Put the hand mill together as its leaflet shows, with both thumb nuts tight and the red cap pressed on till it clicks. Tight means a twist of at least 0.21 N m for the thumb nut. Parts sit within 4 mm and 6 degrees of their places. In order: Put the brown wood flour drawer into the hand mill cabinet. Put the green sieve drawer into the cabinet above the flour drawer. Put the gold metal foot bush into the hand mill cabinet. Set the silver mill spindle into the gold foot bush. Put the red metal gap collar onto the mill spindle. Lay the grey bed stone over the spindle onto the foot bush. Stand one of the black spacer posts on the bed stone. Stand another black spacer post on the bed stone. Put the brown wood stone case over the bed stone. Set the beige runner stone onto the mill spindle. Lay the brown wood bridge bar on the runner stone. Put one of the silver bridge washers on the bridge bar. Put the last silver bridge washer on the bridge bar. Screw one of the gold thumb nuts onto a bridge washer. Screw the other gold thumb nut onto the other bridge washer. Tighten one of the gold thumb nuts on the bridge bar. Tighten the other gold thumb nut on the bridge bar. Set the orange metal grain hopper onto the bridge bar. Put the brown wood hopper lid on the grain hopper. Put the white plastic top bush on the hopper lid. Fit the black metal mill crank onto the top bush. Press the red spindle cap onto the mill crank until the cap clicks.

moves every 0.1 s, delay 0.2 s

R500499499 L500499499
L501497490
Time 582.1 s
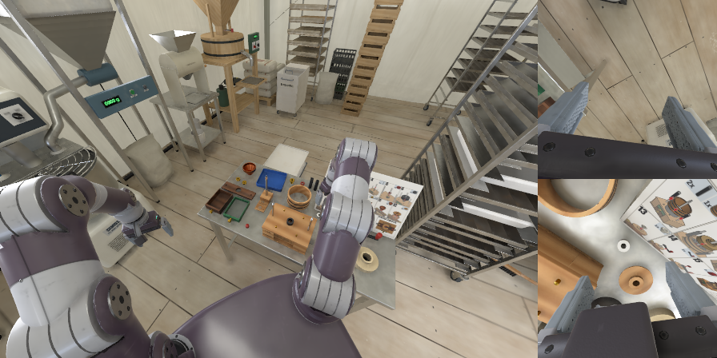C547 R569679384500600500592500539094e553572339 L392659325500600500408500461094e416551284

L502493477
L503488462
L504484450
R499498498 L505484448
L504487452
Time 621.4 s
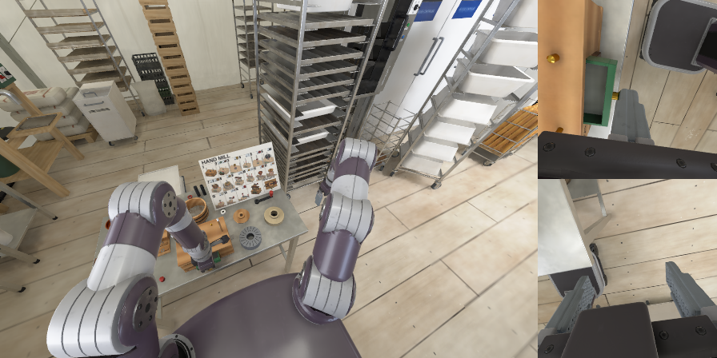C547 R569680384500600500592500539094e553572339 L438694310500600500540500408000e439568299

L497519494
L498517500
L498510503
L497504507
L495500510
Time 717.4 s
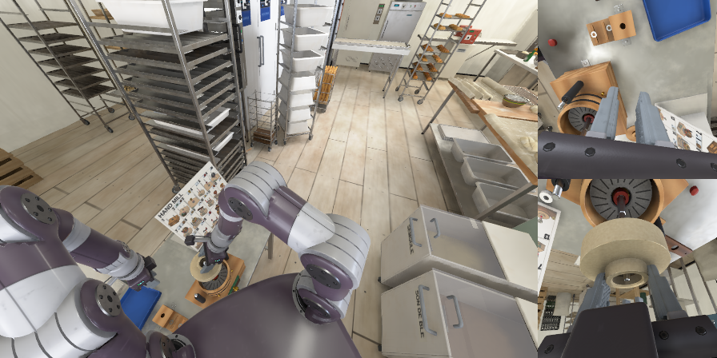C547 R437674306449584482537502407050e491564302 L397675293501600500432500573025e409551278

R505527498
R504513498
hold
hold
R502498499
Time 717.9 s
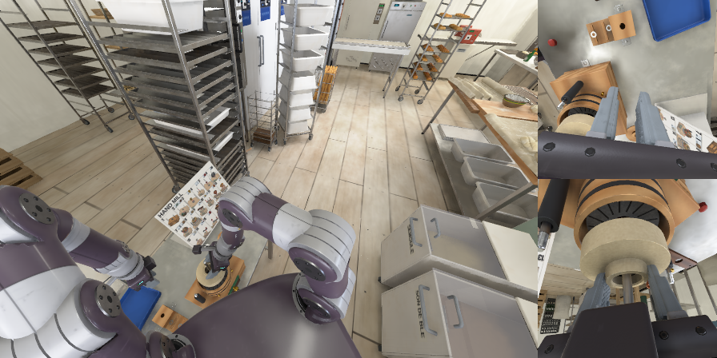C547 R438688306449584482537502407050e487574304 L397674293501600500432500573025e410550278

hold
R501500500
R501502500
R502503499
R502503499
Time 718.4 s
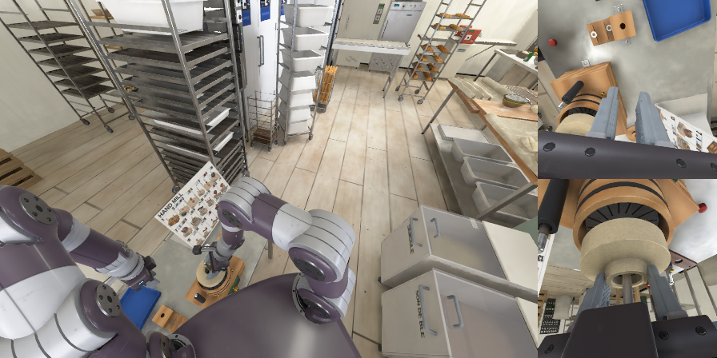C547 R438689306449584482537502407050e486575305 L397675293501600500432500573025e410550278

R502503499
R502503500
R502503500
R502503500
R502503500
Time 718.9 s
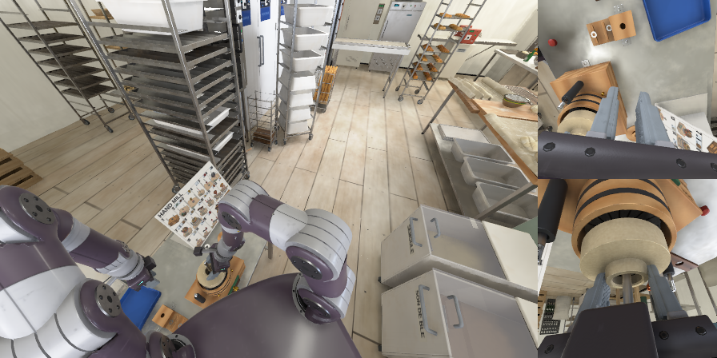C547 R438692306449584482537502407050e486577305 L397674293501600500432500573025e410550278

R502503500
R502503499
R502503499
R502503499
R502503500
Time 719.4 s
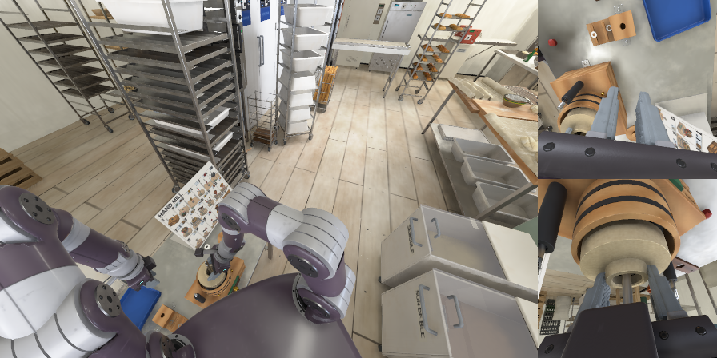C547 R438695306449584482537502407050e485580306 L397674293501600500432500573025e410550278

R502503500
R502503500
R502503499
R502503499
R502503499
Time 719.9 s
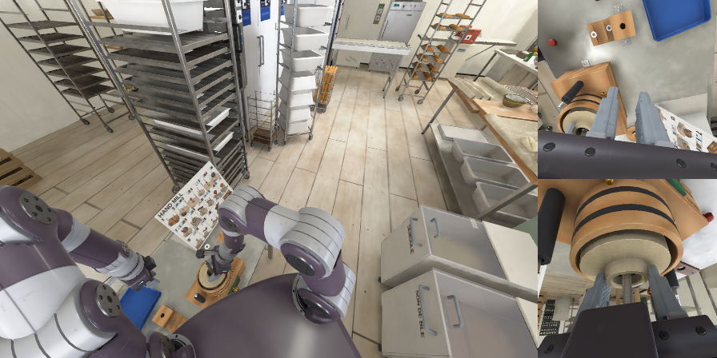C547 R438698306449584482537502407050e484583306 L397674293501600500432500573025e410550278

R502502500
hold
R501498500500500500500
hold
hold
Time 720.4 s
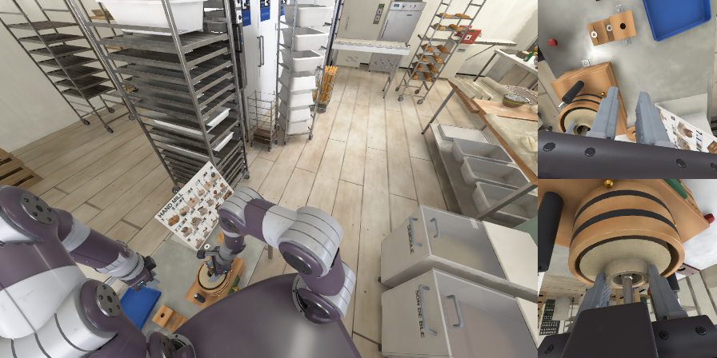C547 R438699306448583481537502407050e484584307 L396675293501600500432500573025e409550278

R502498499
hold
hold
R502499499500500500518
hold
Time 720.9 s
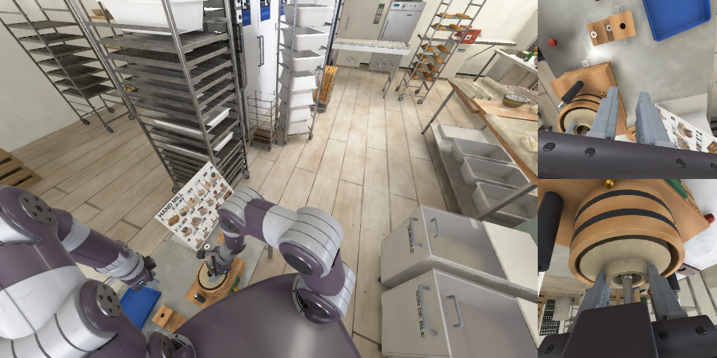C547 R438699306448584481537502407050e484584307 L397674293501600500432500573025e410550278

hold
hold
R502499500
R511493503
R523484507
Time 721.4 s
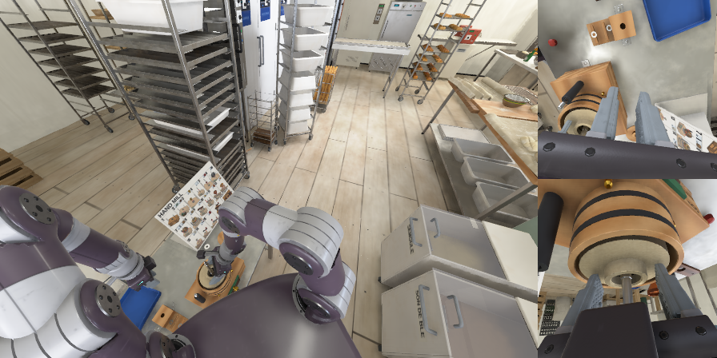C547 R438699306448584481537502407068e484584307 L397674293501600500432500573025e410550278

R536481514502498498500
R545483520504496495500
R553485526506495491500
R559487530508493489500
R563487531509492487500
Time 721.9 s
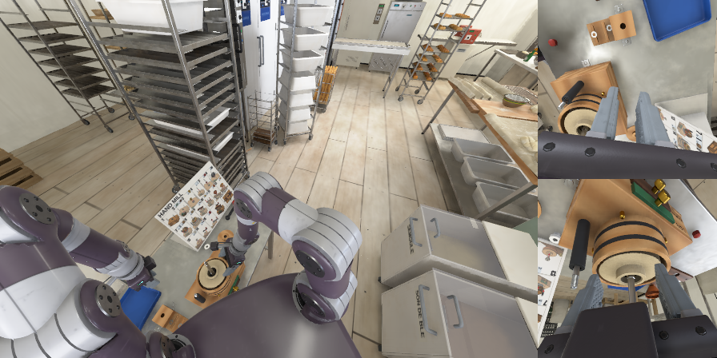C547 R454691313453586483540504409068e493576311 L396674293501600500432500573025e409550278

R564485529509491485500
R566485529509490484500
R567485530508490484500
R563486528507491485500
R557486526506492486500
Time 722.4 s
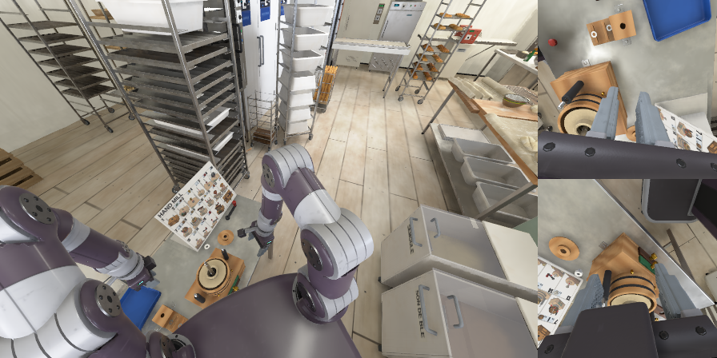C547 R487684329476597492556507417068e508562318 L396674293501600500432500573025e409550278

R551487525505493487500
R546489522504494490500
R542492520503495492500
R537494515502497494500
R530495511
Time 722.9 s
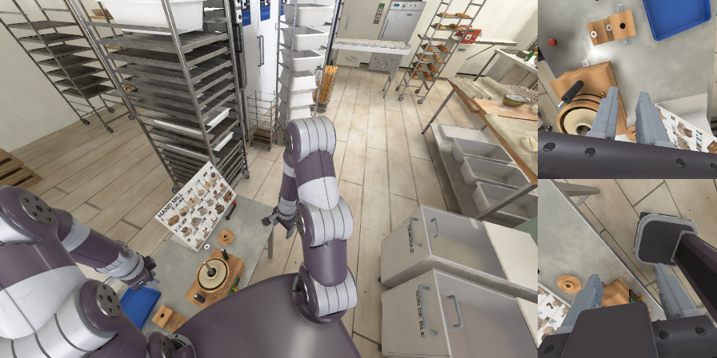C547 R514676343496600499567502426068e519551328 L396675293501600500432500573025e409550278

R519495507501500498500
hold
R502499500
hold
hold
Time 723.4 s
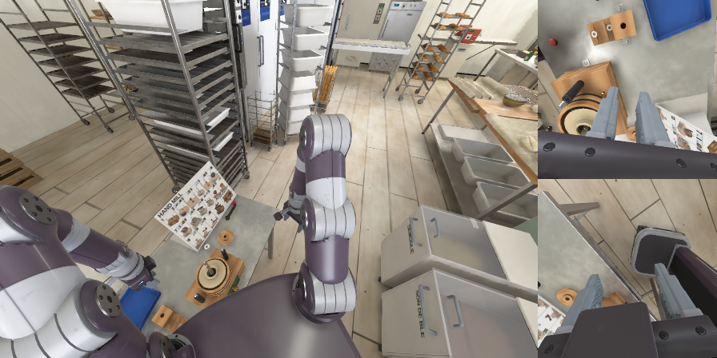C547 R524674348500600500568500427068e526550328 L396674293500600500432500573025e409550278

B501499504
B502496514
B503492525
B504488536
B505485547
